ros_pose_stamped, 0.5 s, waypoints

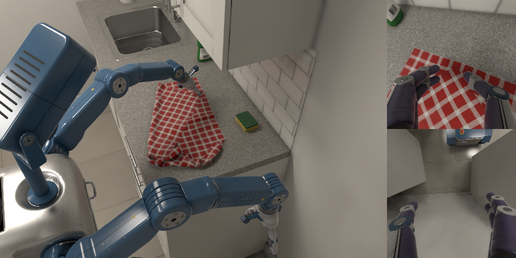R 659 -225 1014, 0 0 -100, 0 100 0, 126, tips 0 -75 146, 12 74 147, -12 74 147. L 758 568 966, 54 24 -81, 23 -96 -13, 44, tips 0 31 146, 12 -30 147, -12 -30 146. Camera 253 -686 2095, 25 65 -72, 93 -38 -2
right_pose: {position: {x: 0.6594, y: -0.2246, z: 1.0144}, orientation: {x: 0.000, y: -1.000, z: 0.000, w: 0.001}}
right_gripper: {position: 0.1261}
right_thumb: {thumb_x: 0.0000, thumb_y: -0.0749, thumb_z: 0.1456}
right_index: {index_x: 0.0115, index_y: 0.0736, index_z: 0.1467}
right_middle: {middle_x: -0.0115, middle_y: 0.0736, middle_z: 0.1467}
left_pose: {position: {x: 0.7576, y: 0.5681, z: 0.9655}, orientation: {x: -0.947, y: -0.092, z: -0.292, w: 0.099}}
left_gripper: {position: 0.0445}
left_thumb: {thumb_x: 0.0000, thumb_y: 0.0313, thumb_z: 0.1457}
left_index: {index_x: 0.0115, index_y: -0.0303, index_z: 0.1466}
left_middle: {middle_x: -0.0115, middle_y: -0.0303, middle_z: 0.1464}

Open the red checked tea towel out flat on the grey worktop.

right_pose: {position: {x: 0.6594, y: -0.2247, z: 1.0145}, orientation: {x: 0.000, y: -1.000, z: 0.000, w: 0.000}}
left_pose: {position: {x: 0.7531, y: 0.5744, z: 0.9363}, orientation: {x: -0.948, y: -0.085, z: -0.293, w: 0.095}}
left_thumb: {thumb_x: 0.0000, thumb_y: 0.0312, thumb_z: 0.1458}
left_index: {index_x: 0.0115, index_y: -0.0310, index_z: 0.1470}
left_middle: {middle_x: -0.0115, middle_y: -0.0304, middle_z: 0.1463}
